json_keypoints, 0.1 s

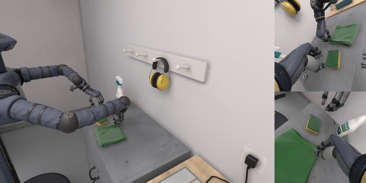R 609 -275 34, 0 -6 -100, 5 100 -6, 0, tips 15 39 126, 23 52 126, 4 50 126, -12 47 122, -27 49 109. L 530 -111 115, 11 -10 -99, -73 66 -14, 24, tips 15 -27 125, 21 -66 125, 4 -67 126, -12 -66 122, -28 -68 109. Camera 278 -1098 645, 47 79 -39, 86 -51 0
{"right": {"points": [609.5, -268.0, 154.2, 608.5, -284.9, 35.0, 609.4, -264.9, 33.9], "thumb": [15.3, 39.0, 125.5], "index": [22.6, 51.7, 126.1], "middle": [3.9, 50.2, 125.6], "ring": [-12.4, 46.8, 121.8], "little": [-27.2, 48.8, 109.4]}, "left": {"points": [517.2, -99.4, 233.6, 513.7, -96.5, 111.7, 546.0, -125.7, 118.0], "thumb": [14.7, -27.5, 124.8], "index": [21.0, -66.4, 125.1], "middle": [4.2, -66.6, 125.7], "ring": [-12.5, -66.4, 121.7], "little": [-27.8, -68.3, 109.3]}}

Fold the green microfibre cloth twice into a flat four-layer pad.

{"right": {"points": [609.8, -267.6, 149.8, 609.1, -284.3, 30.5, 610.1, -264.4, 29.4], "thumb": [15.9, 55.9, 119.9], "index": [20.5, 40.8, 121.8], "middle": [4.2, 46.6, 123.8], "ring": [-12.4, 46.7, 121.8], "little": [-27.1, 48.8, 109.4]}, "left": {"points": [517.2, -99.6, 233.6, 513.8, -96.8, 111.7, 545.8, -125.7, 118.0], "thumb": [14.9, -27.6, 124.8], "index": [21.0, -65.9, 125.8], "middle": [4.2, -66.7, 125.7], "ring": [-12.5, -66.2, 121.0], "little": [-27.7, -68.0, 109.2]}}
